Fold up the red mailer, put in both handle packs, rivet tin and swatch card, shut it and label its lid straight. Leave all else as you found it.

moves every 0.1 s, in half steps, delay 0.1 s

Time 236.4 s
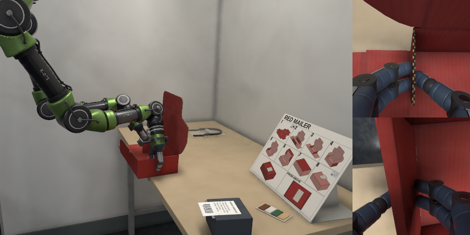C514 R477630551495599511461488591018t500476643i512511645m488511645e406566506 L462624613549586516531499405000t500509644i512495645m488496645e350576588

R500500494t500524490i500482491m500482491
hold
R500500494t500525490i500481491m500480491
R500500494
Rt500526489i500480490m500479490
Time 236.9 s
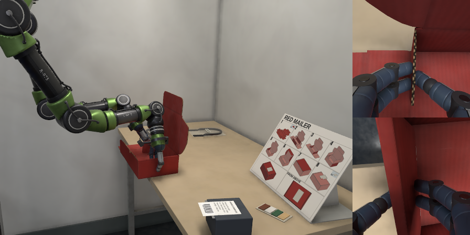C514 R477630550495599511461488591017t500477643i512511645m488511645e406566506 L462624613549586515531499405000t500509644i512495645m488496645e350576588

R500502494
hold
hold
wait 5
R499500496503500501500
R499500496505500503500
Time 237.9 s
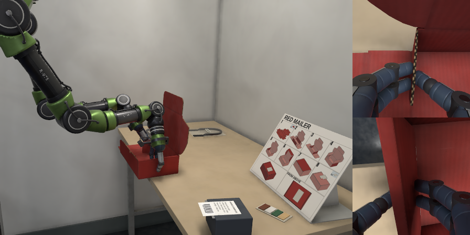C514 R478630550495599511461488591017t500477643i512511645m488511645e406566506 L462624613549586515531499405000t500509644i512495645m488496645e350576588

R500502494508500504500
R500502494509500503500
R500502494509500503500t500526489i500479490m500478489
R498500494509500503500
R498500494510500505500
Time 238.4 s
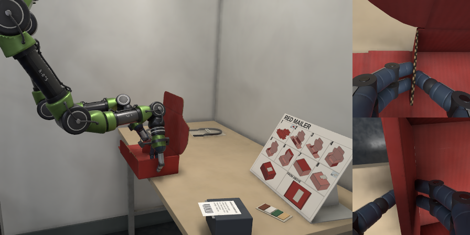C514 R478630550493598516461482590016t500478643i512511645m488511645e406567504 L462624613549586515531499405000t500509644i512495645m488496645e350576588

R499500496510500505500
R499500496510500505500
R499500496509500503500t500523490i500478489m500478488
R499500496509500503500
R499500496509500503500
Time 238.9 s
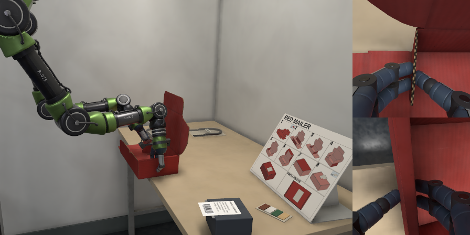C514 R478630549490597523462475589013t500480642i512510645m488510645e406568502 L462624613549586515531500405000t500509644i512495645m488496645e350576588

R499500496510500505500
R499500498510500505500t500523490i500479489m500479489
R499498498
hold
hold
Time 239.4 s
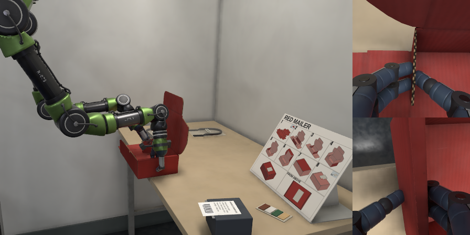C514 R478630549487595529463468587004t500484641i512505644m488505643e406568500 L462624613549586515531499405000t500509644i512495645m488496645e350576588

R500498500502500499500
hold
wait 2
R497498499497500499500
R497498499492500496500
R498500501490500495500t500519492i500481489m500481490
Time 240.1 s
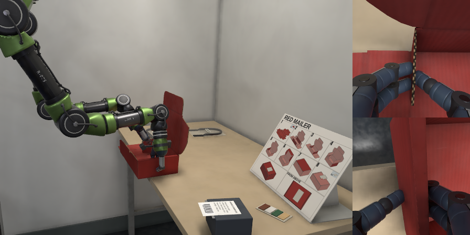C514 R478630549488595529463469587004t500484641i512505644m488505643e406568500 L462624613549586515531499405000t500509644i512495645m488496645e350576588

R498500501488500495500
R498502501488502495500
R498502501488500495500
R497502499488500495500
R497502499488500495500
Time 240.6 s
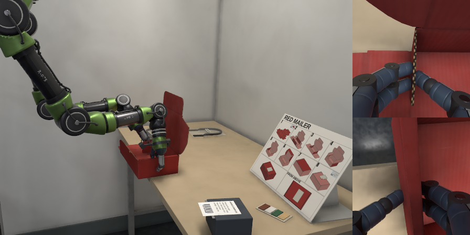C514 R478630549491597520462478590004t500484641i512505643m488504643e406567502 L462624613549586515531499405000t500509644i512495645m488496645e350576588

R497504499488500495500
R499504498488500495500
R499504498490500495500
R499504498488500495500
R497506499488500495500
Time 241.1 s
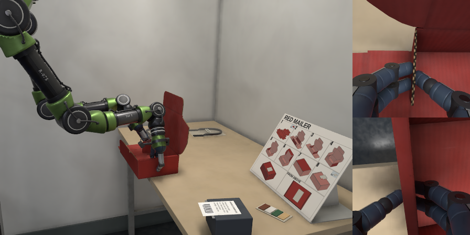C514 R478630549495599512461487591003t500484642i512504643m488504643e406566505 L462624613549586515531499405000t500509644i512495645m488496645e350576588

R497506499488500495500
hold
R499504496495500497500
R499504496
hold
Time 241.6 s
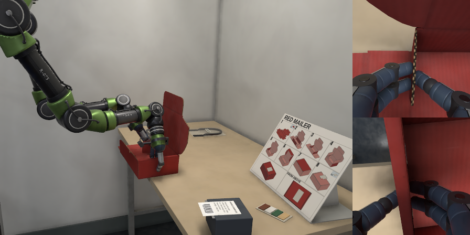C514 R478631549497600506461493592003t500484642i512504643m488504643e406566507 L462624613549586515531499405000t500509644i512495645m488496645e350576588

hold
R499508496
R499510496
R499512496
R499514496t500521490i500483491m500483491
hold
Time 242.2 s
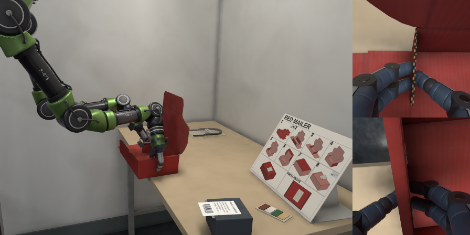C514 R478631549498600506461494592003t500484642i512504643m488504643e406566507 L462624613549586515531499405000t500509644i512495645m488496645e350576588

R499514496
hold
R499516496
hold
R499514496t500522489i500484492
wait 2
R499500498500500500500
hold
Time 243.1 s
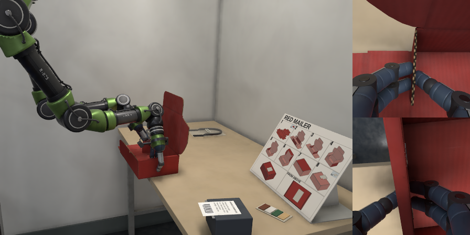C514 R478631549498600506461494592003t500484641i512504643m488504643e406566507 L462624613549586515531499405000t500509644i512495645m488496645e350576588

hold
hold
R499502498 Lt500475486m500525484
hold
R497498499
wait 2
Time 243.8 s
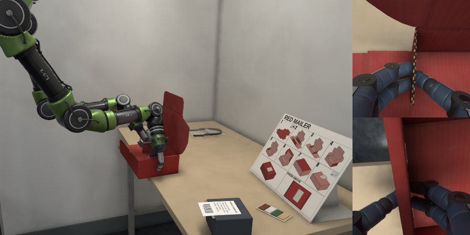C514 R478631549498600506461494592003t500484642i512504643m488504643e406566507 L462624613549586515531499405000t500509644i512495645m488496645e350576588

hold
Rt500513494i500490495m500489495 Lt500484492i500513493m500516491
Rt500502499i500498499m500498499 Lt500497499i500502499m500503499
Rt500499500i500501500m500501500 Lt500501500i500499500m500499500
Rt500498500i500503500m500503500 Lt500502500i500498500m500498500
Rt500497500i500504500m500503500 Lt500503500i500497500m500497500
Rt500494501i500510501m500510501 Lt500506500i500492500m500491500
Rt500483502i500522502m500523502 Lt500517500i500483500m500481500
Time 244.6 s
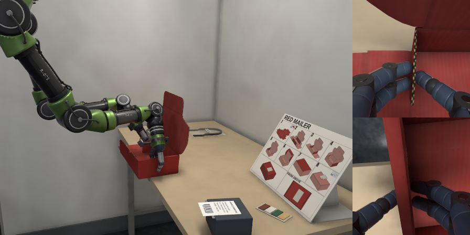C514 R478631549498600506461494592013t500479642i512509644m488509644e406566507 L462624613549586515531499405005t500514645i512491646m488491646e350576588

Rt500486503i500520503 Lt500518501i500480501m500479501
Rt500492502i500515502m500515502 Lt500512501
Rt500500501m500507501
Li500496500
Ri500502500 Lt500501500
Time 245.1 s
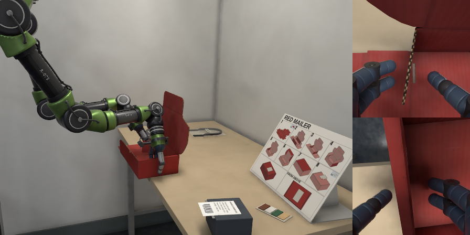C514 R478631549498600506461494592045t500468645i512530646m488530646e406566507 L462624613549586515531499405042t500530646i512471646m488471646e350576588

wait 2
R499492496 L495494497
R501476489501500502500 L488478495
R502454487501498502500 L479464494
R501434489500494500500 L473454494496500501500
R498422494500486500500 L467452496495500504500
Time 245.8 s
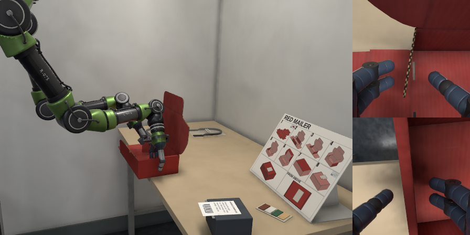C514 R479626548497600506460493592046t500468645i512531646m488530647e406566506 L461621612549586515531499405043t500531646i512470646m488471646e348576587

R499416503499476498500 L465452501493500504500
R500424506499474498500 L466460505493500504500
R499450504
R499476503
L496496499498500501500
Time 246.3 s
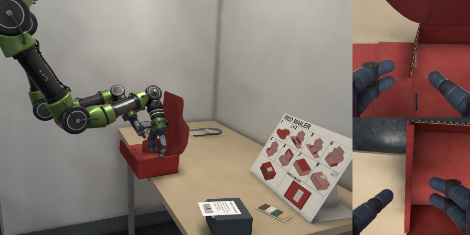C514 R479612548497600505448494585046t500468645i512531646m488530647e405567505 L454613613547588511531496405043t500531646i512470646m488471646e345577587

R500498500500498500500
R499498498
hold
R497498499t500497500i500503500m500503500
R496498506500494500500t500490500i500510500m500511500 L492498501
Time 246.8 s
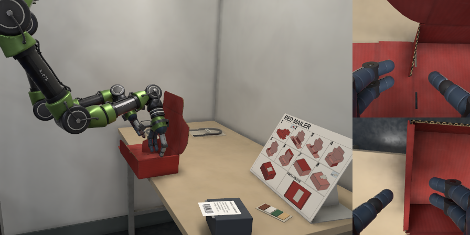C514 R479612548497600505447494585046t500468645i512531646m488531646e405567505 L454613613547588511531495405043t500531646i512470646m488471646e345577587

R495496516500486500500m500510500 L480496502499500503500
R493494530499472498500 L465494507495500504500
R492492540499462498500 L453494511493498504500
R491492545499456496500 L445494511493498504500
R491492545499454496500 L442494510493498504500
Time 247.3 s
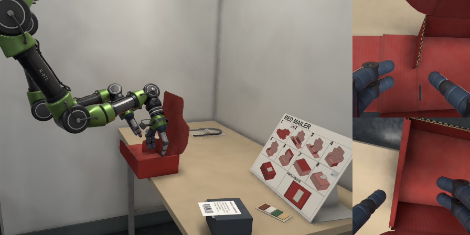C514 R478611553497600504435495576065t500458645i512540646m488540646e404567507 L449612614545589509532493405043t500531646i512470646m488471646e343577586

R490494541501454496500 L440496509491500505500
R491496538501452497500 L440496509491500505500
R492498534501452497500 L440498509491500505500
R495500529499452498500 L440500509491500505500
R493502525499454496500 L440500509491500505500
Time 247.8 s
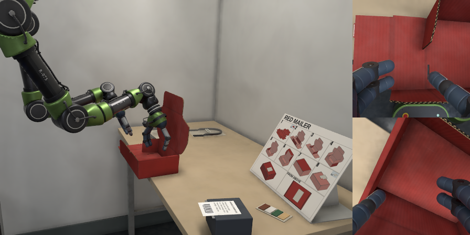C514 R476610562498600503413497549065t500458645i512540646m488540646e402567508 L436612616542591503532489406043t500531646i512470646m488471646e337578584

R493506525499454496500 L439500507491500505500
R493512523499454498500 L441504506492498507500
R492518521499452498500 L441508506492498507500
R493524519499452498500 L443516506492500507500
R495528516499452498500 L447524504491500505500
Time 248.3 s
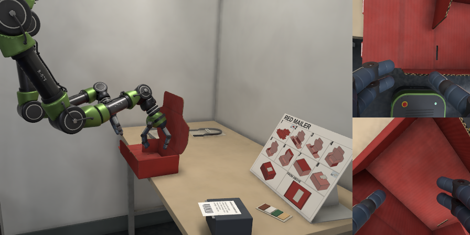C514 R475613567498600501402498518065t500458645i512540646m488540646e400568508 L424613618539592498533484407043t500531646i512470646m488471646e332578581

R496532514499454498500 L458534501493500504500
R496538514499454498500 L473544500495500504500
R495562512499456498500 L487552498497500503500
R497586509499460498500 L496556499
R498592507502470499500 L499550498
